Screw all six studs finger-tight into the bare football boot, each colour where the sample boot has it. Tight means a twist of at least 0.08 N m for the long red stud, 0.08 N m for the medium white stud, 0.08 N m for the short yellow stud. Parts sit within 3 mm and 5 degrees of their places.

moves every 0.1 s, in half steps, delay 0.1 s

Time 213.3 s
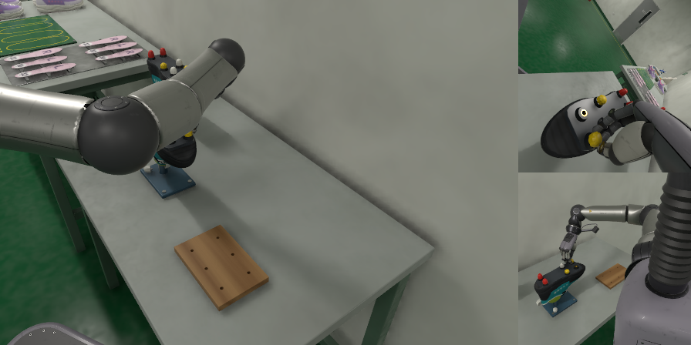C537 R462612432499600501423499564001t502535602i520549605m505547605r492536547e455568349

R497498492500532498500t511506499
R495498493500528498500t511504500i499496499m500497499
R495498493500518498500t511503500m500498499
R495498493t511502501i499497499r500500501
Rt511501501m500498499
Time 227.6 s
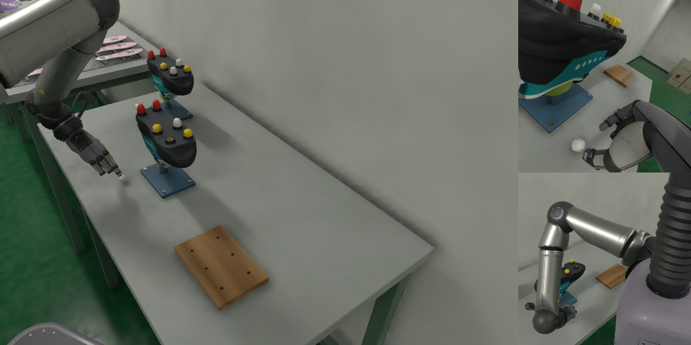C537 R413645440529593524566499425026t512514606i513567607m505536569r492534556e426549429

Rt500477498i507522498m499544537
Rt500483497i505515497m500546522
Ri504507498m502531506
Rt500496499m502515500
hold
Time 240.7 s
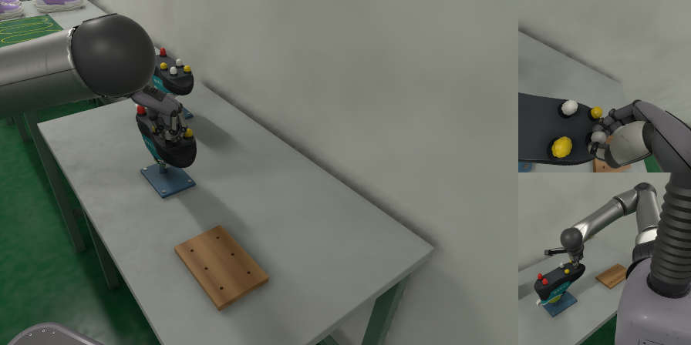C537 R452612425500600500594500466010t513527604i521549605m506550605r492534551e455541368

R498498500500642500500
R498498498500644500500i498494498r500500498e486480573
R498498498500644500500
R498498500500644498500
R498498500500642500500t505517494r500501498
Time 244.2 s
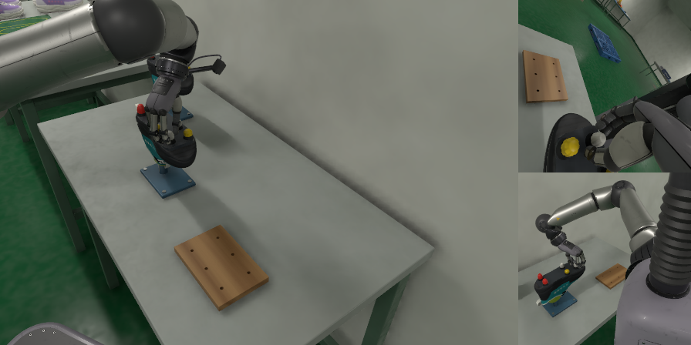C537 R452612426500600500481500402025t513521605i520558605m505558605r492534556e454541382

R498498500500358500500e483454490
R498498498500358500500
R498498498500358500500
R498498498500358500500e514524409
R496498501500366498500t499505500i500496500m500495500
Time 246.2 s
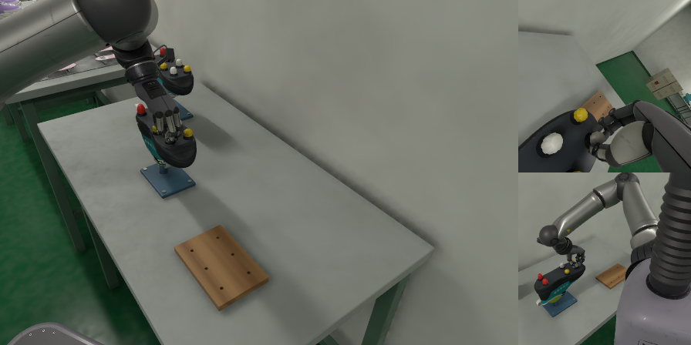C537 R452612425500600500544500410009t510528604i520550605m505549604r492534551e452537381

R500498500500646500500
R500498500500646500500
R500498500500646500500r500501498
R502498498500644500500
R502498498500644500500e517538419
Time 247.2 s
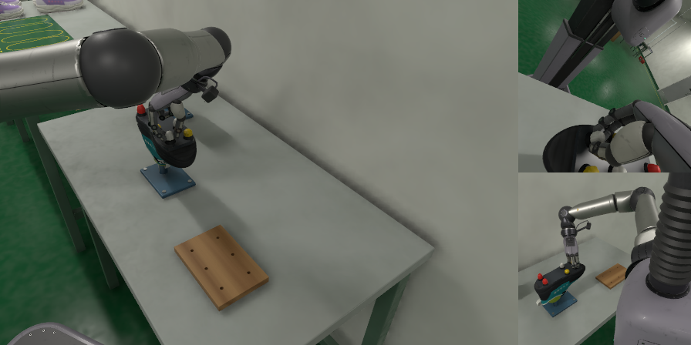C537 R453612427501600500401501514009t511529604i520552605m505550605r492536547e456556354

R494500501500608502500t507516494e467672420
R498498498500626500500
R498498498500638500500
R498498498500638500500t505514495i499494498m500496499
R498498498502608502500t502506498i500498499m500498499
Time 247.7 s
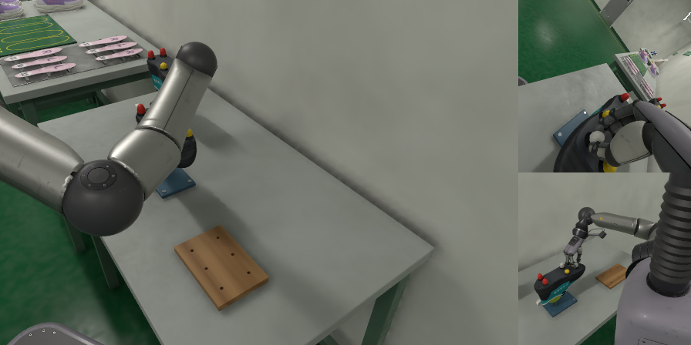C537 R453612426500600500459501591010t512528604i520551605m505549604r492536546e446587338

R496498501502562500500t500499500i500501500m500501500
R496498501500486500500t500498500i500502500m500502500
R496498501498420500500t500497500i500503500m500503500
R496498501500376500500t501496500i500504500m500504500
R498498500500360500500t501494500i500505500m500506500r500499504
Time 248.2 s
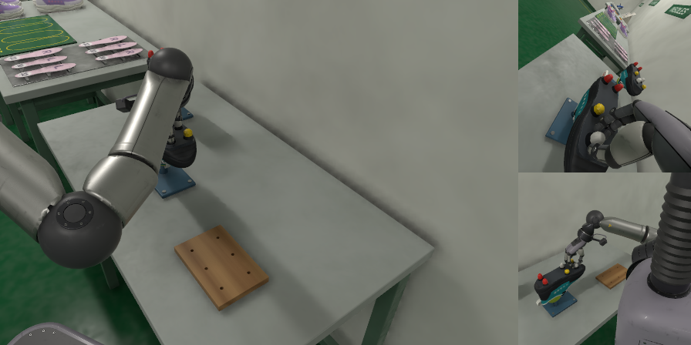C537 R453612426500600499455501589016t511525604i520554605m505552605r492536546e448584339

R500498500502356500500t501496500i500503500m500506500
R500496502502358500500m500503500r500499504e547336607
R500496502500358502500r500499505
R497498505500358502500
R497498505500356502500r500500503
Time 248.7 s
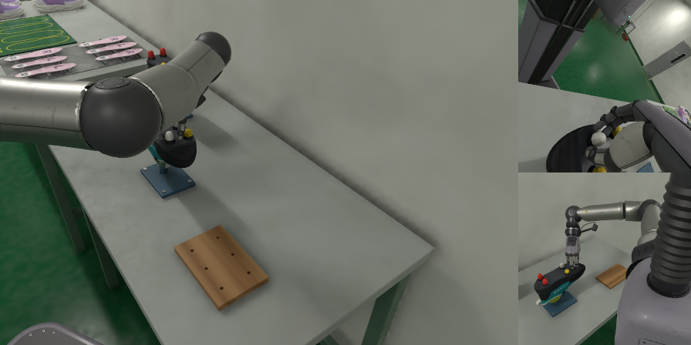C537 R453612426501600500401501489025t512520604i520558605m505558605r492534554e457552362

R496498503500356502500r500500502
R498498500500356500500
R498498500500356500500
R498498500500356500500
R496498501500358500500e482460529
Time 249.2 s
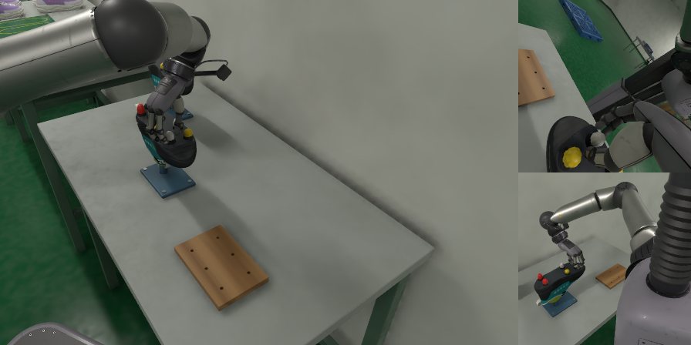C537 R452612426500600500456500410025t512520604i520558605m505558605r492534555e455543381

R496498501500358500500e480452513
R498498498500358500500
R498498498500358500500
R498498498500358500500
R498500500500358500500
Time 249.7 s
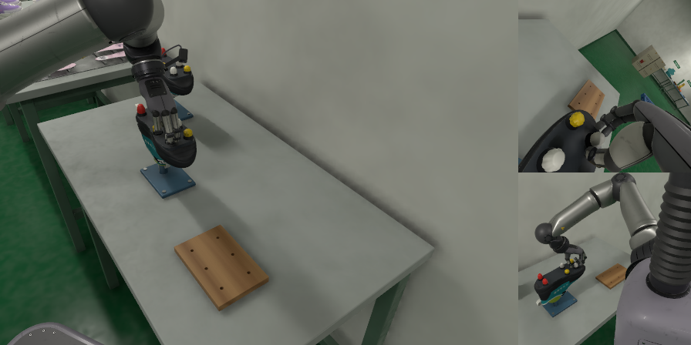C537 R452612425500600500561500421025t512520604i520558605m505558605r492534556e452536377

R496498501500362500500t500504500i500498500m500498500e516546395
R496498501500394498500t500505500i500496500m500496500
R496498501500436498500t500505500
R498500502500472498500t500504500i500496500m500496500
Rt500504500i500496500m500496500
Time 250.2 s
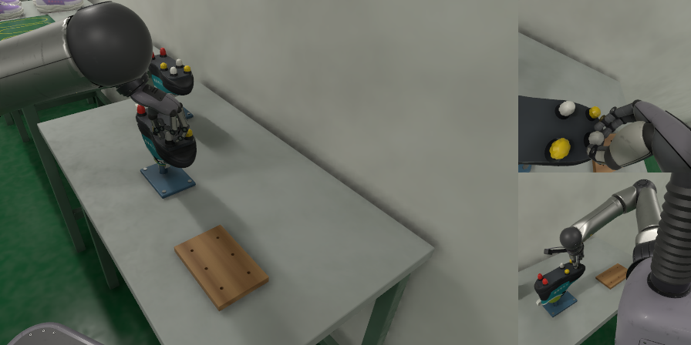C537 R452612425500600500600500492016t512525605i520553605m505554605r492534556e455544361

R498500502500498500500t500499500i500496500m500496500
Ri500496500m500496500
Rt501504499i500499500m501500500
R498498500500506500500t501511497i499497498m500498498r500500499
R498498500500544500500t502517495i498494498m500495497r500500497
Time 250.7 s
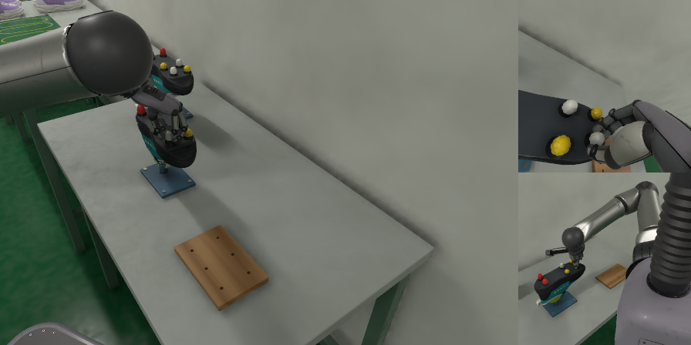C537 R453612425500600500600500493013t512525605i520550605m505551605r492534555e455544360

R500498500500592500500t502518494i498493497m499493497
R500498502500628500500i499492497r500500498
R498498502500642500500r500500498
R498498500500644500500i499494498r500500498
R498498500498644500500r500500498
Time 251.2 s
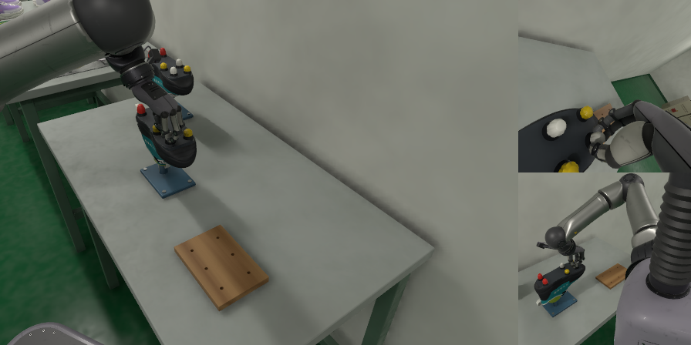C537 R452612425499600501557501418009t510527604i520549604m504549604r492534551e453537379

R498498498498644500500
R498498498498646500500t505516494r500500498
R498498498500646500500
R498498498500644500500
R498498498500644500500t504516495i498493498r500501498
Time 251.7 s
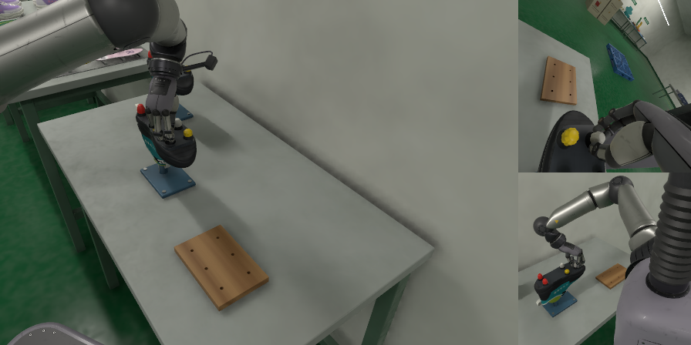C537 R452612426500600501452501412009t511528604i520550605m504549604r492534549e454541380

R498498498498644500500e516538425
R498496498498646500500
R498496498500644500500
R498498498500632500500i499492497m501495498r500501499
R496498499500620502500
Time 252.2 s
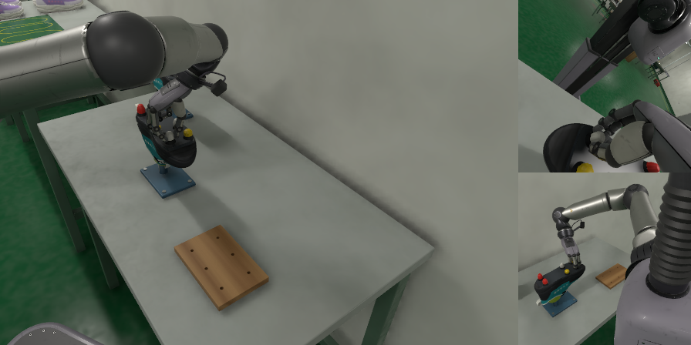C537 R453612427501600500400501503009t511529604i520550605m504550604r492535547e456552359

R494498501500614502500e480666398
R494500503502622502500e461670408
R496498501502636500500
R498498500500644500500t506517494
R498498500500632500500t504511497i499496499m500497499
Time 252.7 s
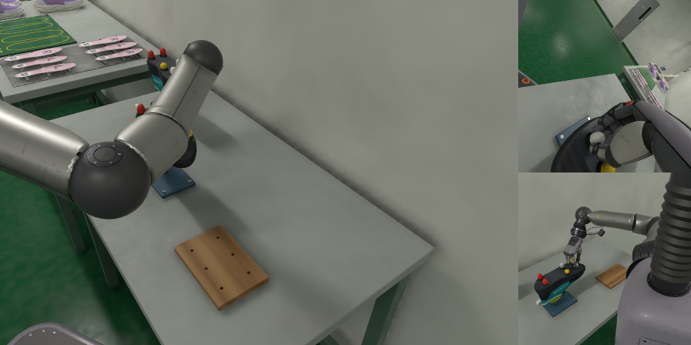C537 R453612426500600500437501578009t510528604i520549605m505549604r492536546e448583339

R498498500502596500500t501503500i500499500m500499500
R496498501502540500500t500499500i500501500m500501500
R496498501500464500500t500498500i500502500m500502500
R496500501500404500500t501497500i500504500m500503500
R498500500500368500500t501494500i500506500m500505500r500500501
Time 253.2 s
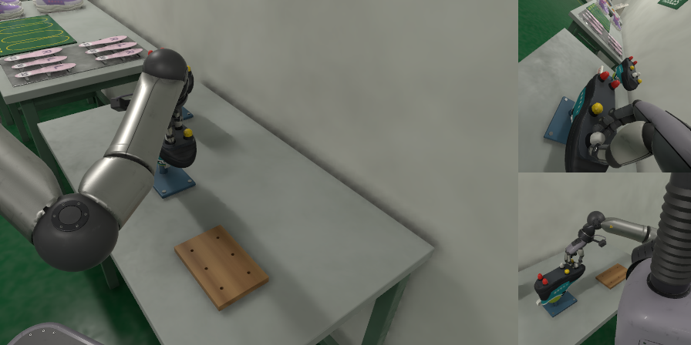C537 R453612426500600499459501591015t510525605i521552605m505553605r492536546e446585337

R498498500502358500500t502495500i500506500m500506500r500499504
R500496500502356500500i499504500m500504500r500498506
R500496500500358500500r500498506
R500496502500358500500t501500500r500499505
R499496504500358502500
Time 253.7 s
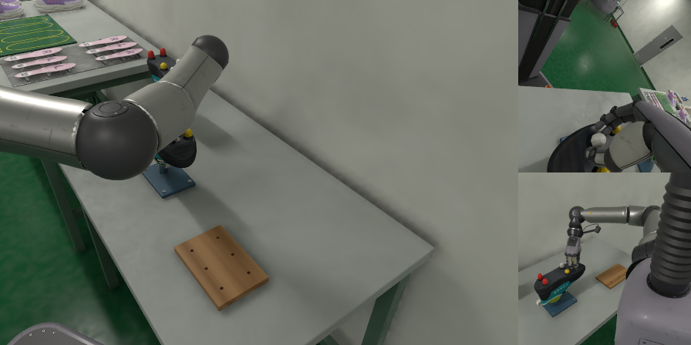C537 R453612426501600499400501505025t512520605i520558605m505558605r492533554e457556358

R497498505500356502500m500500501
R494498503500356502500
R496500501500356500500
R496498501500356500500
R498498500500358500500e485468538
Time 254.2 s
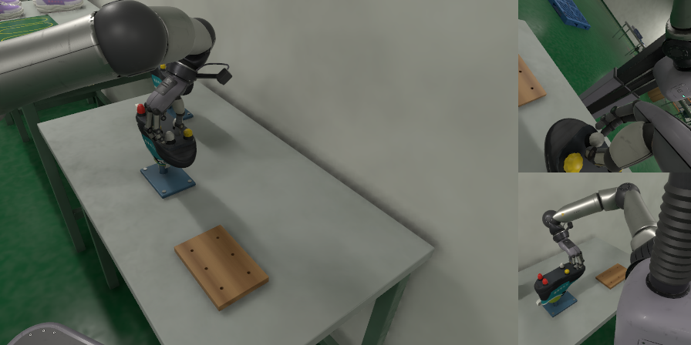C537 R452612426500600500452500412025t512521605i520558605m505558606r492534555e455543379

R498498500500358500500e485464520
R498498498500358500500
R498498498500356500500
R498498498500358500500
R498498500500358500500
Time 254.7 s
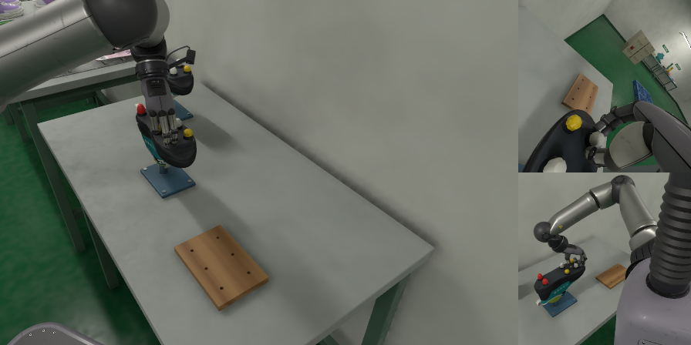C537 R452612425500600500558500418025t512521605i520558605m505558606r492534555e453538378

R498498500500358500500
R496498501500370500500t500506500i500496500m500494500e516558393
R496498501500406498500
R496498503500448498500t500505500i500496501m500494500
R499498504500478498500t500505500i500496500m500494499
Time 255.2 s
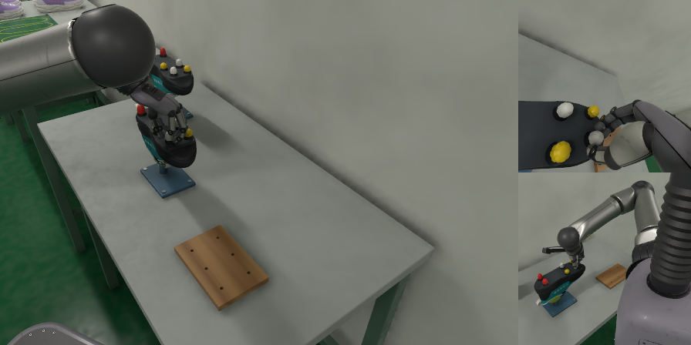C537 R452612425500600500599500490015t512525605i520554605m505552606r492534555e455547360

Rt500501500i500494500m500494500
Ri500493500m500499500
R498500500t501506498i500498499m500497498
Rt502514496i499496498m500495497r500501499
R496500501500516500500t502518494i498494497m499492496r500500497
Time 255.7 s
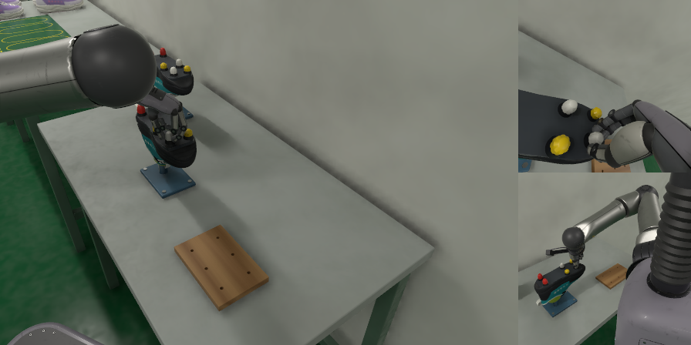C537 R452612425500600500600500493011t512527605i520551606m506550606r492534555e456548359

R498498500500560500500t502514496i499494498m499494497
R500498502500604500500m500493497r500500498
R498500502500632500500t502514495i499493497r500500498
R500498502500642500500t503516494i498492497m500495498r500500498e482462591
R500498500500646500500t504518493m499494497r500500498
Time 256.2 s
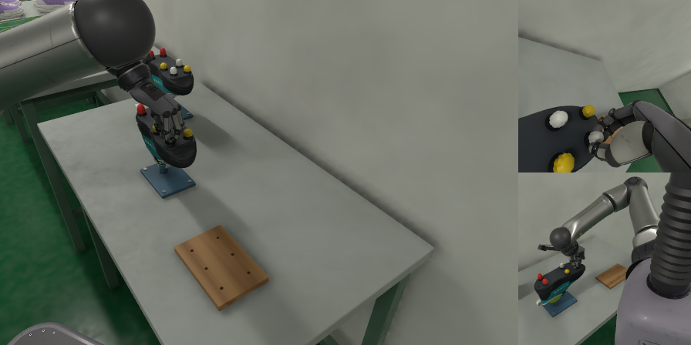C537 R452612425500600500570501428009t511528604i521550605m505548604r492534551e453538376

R500498502500646500500t504518494r500500498
R500498500500646500500m500495498r500500498
R500498498500644500500i498492497r500501498
R500498498498644500500
R500498498498644500500
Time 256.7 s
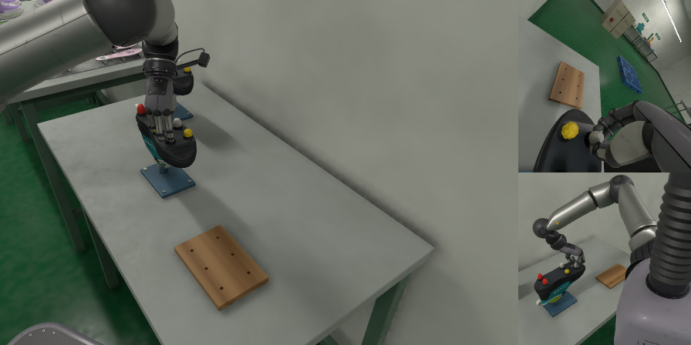C537 R451612426500600501466501406009t510528604i520550605m505548604r492535548e453540381

R500498498500646500500e518534439
R499498496500646500500t505518494r500501499
R499498496500646500500
R499498494500642502500
R497498494500632502500e499608371
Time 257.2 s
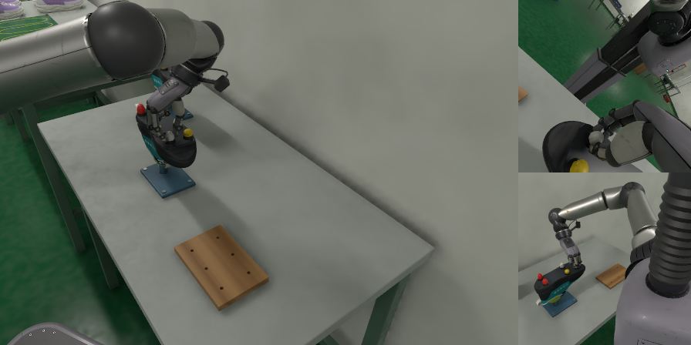C537 R453612427501600500401501489008t510529604i520551605m505548605r492536547e456549363

R495500497500622502500t507517494i498491497e490660382
R494500499500624502500e470678399
R494500497500634502500
R495498497500642500500
R495498497500644500500t507516494i499492497m500496498
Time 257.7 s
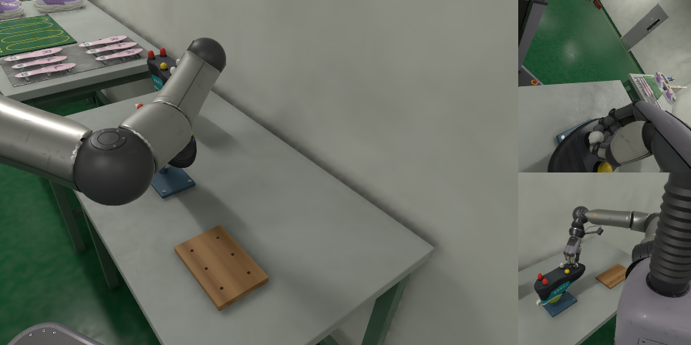C537 R453612427500600500429500570008t510528604i520550605m505548604r492536547e450582341

R495498497502616502500t503507498i499496499m500498499
R494498499502574502500t500499500i500501500m500500499
R494500499500500500500t500498500i500501500m500501500
R494500499500430500500t501497500i500503500m500502500
R494500501500382500500t501496500i500504500m500503500
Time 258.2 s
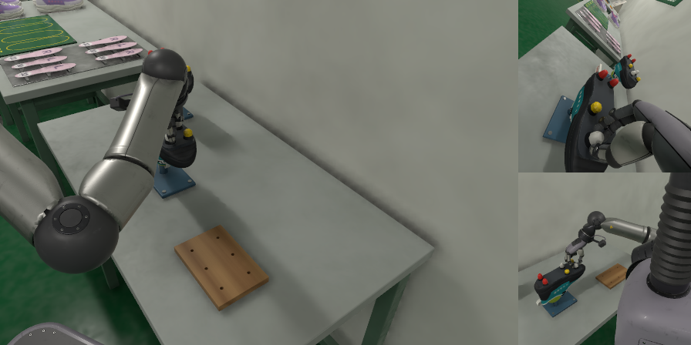C537 R453612426500600500476500597012t509526604i520552605m505550604r492536547e445587336

R494500501500360502500t502494500i500507500m500508501r500499503
R496500501500356500500i500504500m501509501r500498505
R500496500502356500500t502497500r500498505
R502496500502358500500m500502500r500499505
R500496502500358502500t501500500
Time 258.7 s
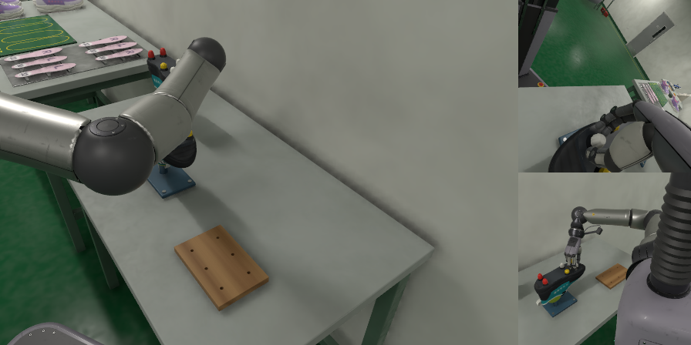C537 R452612426501600500401501515026t512520604i520558605m505559605r492533553e456559355

R498498502500358502500m500499500
R496498503500356502500r500500501
R496498503500356500500
R496498501500356500500
R496498501500358500500
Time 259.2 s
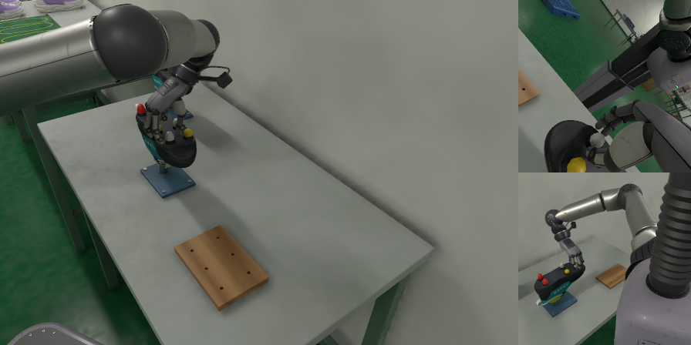C537 R452612426500600500443500418025t512520604i520558605m505558605r492533555e455544378

R498498500500358500500e484464532
R498498500500358500500
R498498500500356500500
R498498498500356500500
R498498498500358500500
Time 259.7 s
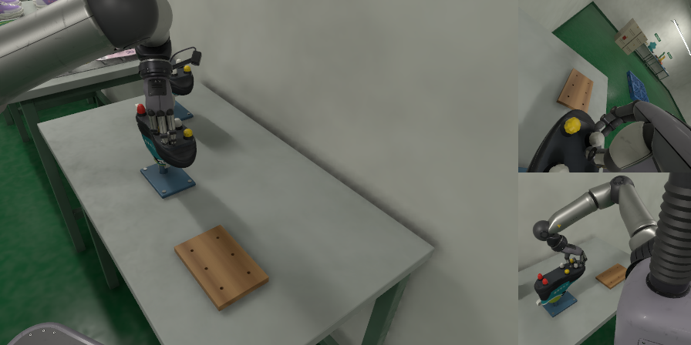C537 R452612425500600500538500408025t512520604i520558605m505558605r492533555e453538380

R498498498500358500500
R498498500500360500500t500501500i500498500m500499500
R496498503500388498500t500505500i500495500m500495500e515556401
R496498503500428498500i500495500
R496500503500466498500t500504500i500494500m500495500
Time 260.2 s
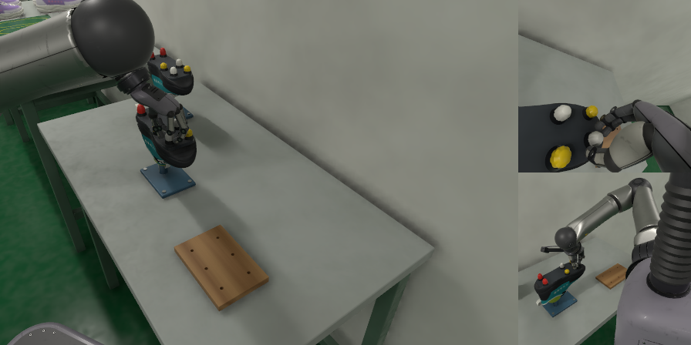C537 R452612425500600500599500483020t512523604i520555605m505555605r492533555e455546361

Rt500504500i500494500m500495500
R498500502500496500500t500504500i500494500m500495500
R498498500t500504500i500500499m500500499
Rt501504499i499496499m500498499
R498500500500502500500t501511496i498493497m500495497r500501498
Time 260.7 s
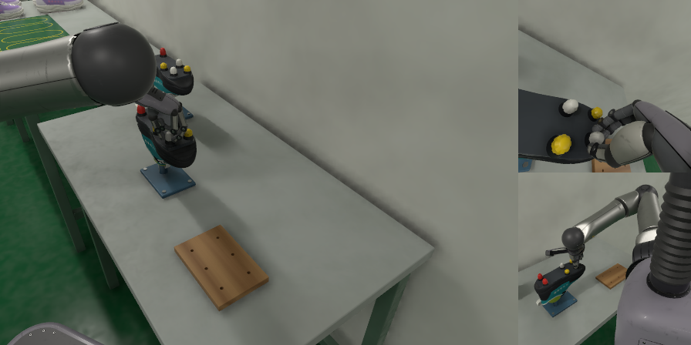C537 R452612425500600500600500493012t513527605i521551606m505551605r492533555e456547359

R500498500500532500500t502516494i498489497m499492497r500500497
R500498500500576500500t501512496i498492497m500494498
R498498500500610500500t501511497m500496499r500500498
R498498500500626500500t501513495m500496498r500500498
R496498501500628500500t503515494i499493497m500494497r500500498e485470581
